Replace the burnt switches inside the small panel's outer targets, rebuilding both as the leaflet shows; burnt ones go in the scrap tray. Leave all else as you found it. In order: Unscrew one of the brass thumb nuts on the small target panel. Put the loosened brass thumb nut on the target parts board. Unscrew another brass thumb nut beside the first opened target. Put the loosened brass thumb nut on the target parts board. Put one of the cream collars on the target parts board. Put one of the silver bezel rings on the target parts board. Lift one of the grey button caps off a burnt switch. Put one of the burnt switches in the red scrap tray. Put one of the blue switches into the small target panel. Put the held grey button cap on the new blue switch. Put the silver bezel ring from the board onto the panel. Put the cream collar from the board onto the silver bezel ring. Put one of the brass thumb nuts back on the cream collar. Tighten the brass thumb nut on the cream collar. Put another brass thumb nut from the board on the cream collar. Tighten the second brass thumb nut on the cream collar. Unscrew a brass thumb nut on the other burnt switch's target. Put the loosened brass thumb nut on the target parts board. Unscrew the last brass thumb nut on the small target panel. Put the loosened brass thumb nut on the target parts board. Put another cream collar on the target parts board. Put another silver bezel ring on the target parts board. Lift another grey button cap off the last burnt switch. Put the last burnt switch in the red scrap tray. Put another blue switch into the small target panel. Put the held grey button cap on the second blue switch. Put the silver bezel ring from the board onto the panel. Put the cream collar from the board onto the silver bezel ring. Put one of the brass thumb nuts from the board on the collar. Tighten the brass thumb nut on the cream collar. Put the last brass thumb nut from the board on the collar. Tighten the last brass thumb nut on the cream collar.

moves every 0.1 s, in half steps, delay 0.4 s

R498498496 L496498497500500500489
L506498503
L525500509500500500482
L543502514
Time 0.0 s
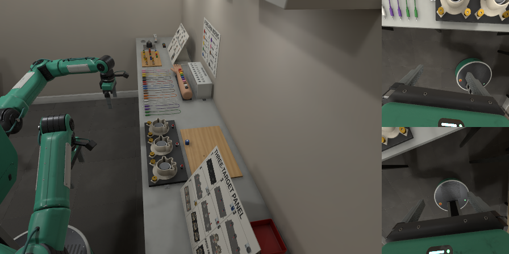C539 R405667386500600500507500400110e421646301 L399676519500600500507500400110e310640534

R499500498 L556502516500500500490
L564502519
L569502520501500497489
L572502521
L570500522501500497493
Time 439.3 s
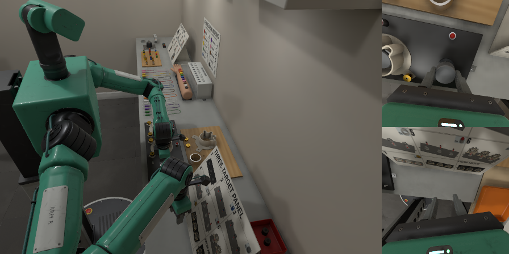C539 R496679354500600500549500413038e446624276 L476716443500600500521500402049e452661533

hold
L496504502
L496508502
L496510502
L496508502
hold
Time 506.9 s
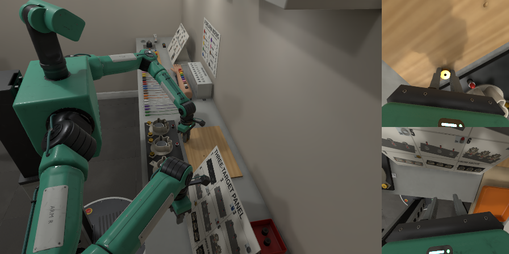C539 R496679354500600500549500413038e446624276 L501725500500600500446500416022e441632561

L489426492500474500500e496462509
L481432485500460500500e497464506
L469454471500454500500
L460478458501454502500
L458494454498454501500
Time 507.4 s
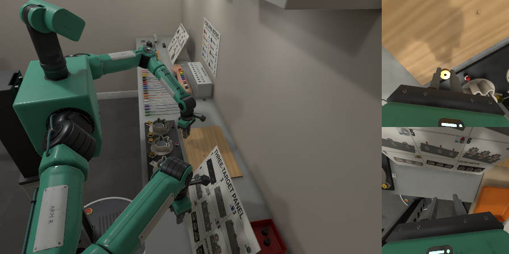C539 R496679354500600500549500413038e446624276 L501716500500600500449500414022e440627563

L461496455500454500500
L460498458500452500500e512506489
L461500459500452500500e512506489
L462500461498452501500e509510491
L461498459498452501500e511512487
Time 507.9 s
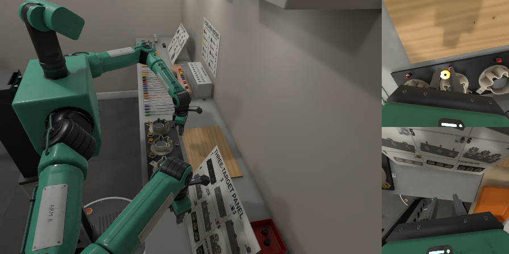C539 R496679354500600500549500413038e446623276 L493705491500600500487500401022e440623563

L461500459500454500500
L460500458500454500500
L460498458500452500500
L460500458500452500500
L460498458500452500500
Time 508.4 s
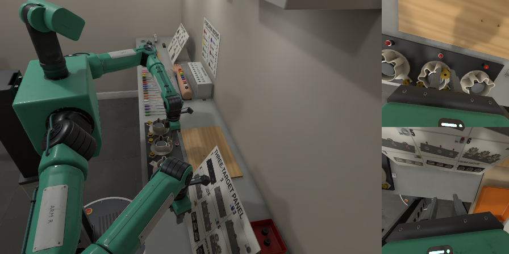C539 R496679354500600500549500413038e446623276 L484705480500600500531500405022e443625560

L458498454498452501500e518518475
L456498451499452498500
L453500445499454498500
L449512445500456500500
L450526452500460500500
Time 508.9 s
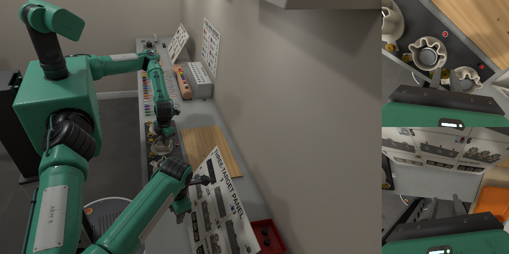C539 R496679354500600500549500413038e446624276 L473706469500600500569500427022e447631555

L465542468500476500500
L484552486e501534484
L496548500e496522493
L498534501e496518497
L498518501e499512498
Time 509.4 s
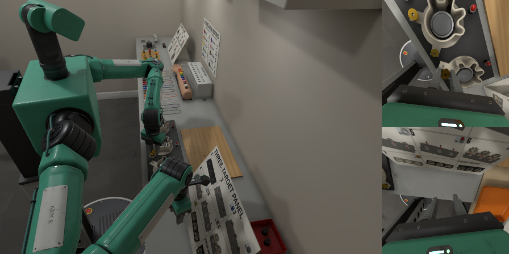C539 R496679354500600500549500413038e446623276 L462708455500600500592500461022e453639546

Le500502500
hold
hold
hold
hold
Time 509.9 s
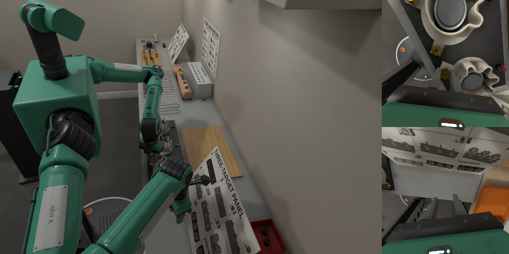C539 R496679355500600500549500413038e447624276 L460719453500600500594500465022e452646543

hold
L499500503
L498500505
hold
L497500504
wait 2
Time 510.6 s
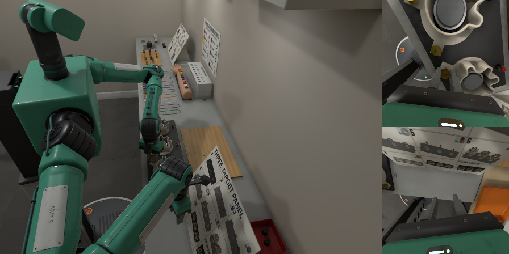C539 R496679354500600500549500413038e446623276 L460719453500600500594500465022e452646544

hold
L498500501
L498504501
L498506501
L498506501
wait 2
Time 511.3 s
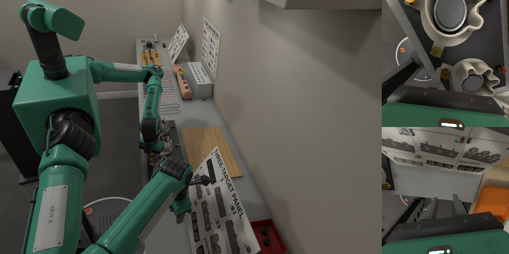C539 R496679354500600500549500413038e446623276 L460720454500600500594500465022e452646544

hold
L496502502
L498506501
L498508501
L498508501
